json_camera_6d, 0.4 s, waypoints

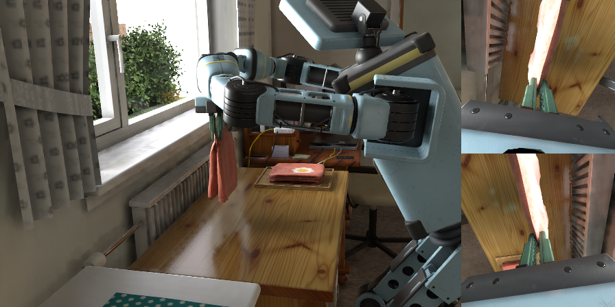R -11 -86 1522, 5 97 24, -98 -1 22, 7. L -41 -54 1395, 4 96 27, 97 2 -23, 7. Base. Camera 586, -5 -97 -25
{"right": {"position": [-0.011, -0.086, 1.522], "rotation": [-0.211, 0.240, -0.948, -0.976, -0.006, 0.216], "gripper": 0.007}, "left": {"position": [-0.041, -0.054, 1.395], "rotation": [0.227, -0.273, 0.935, 0.973, 0.020, -0.230], "gripper": 0.007}, "base": [0.000, 0.000, 0.000]}

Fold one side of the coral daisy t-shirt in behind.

{"right": {"position": [-0.014, -0.080, 1.517], "rotation": [-0.098, 0.239, -0.966, -0.994, 0.023, 0.106], "gripper": 0.005}, "left": {"position": [-0.029, -0.048, 1.387], "rotation": [0.112, -0.273, 0.955, 0.993, -0.012, -0.120], "gripper": 0.006}, "base": [0.000, 0.000, 0.000]}
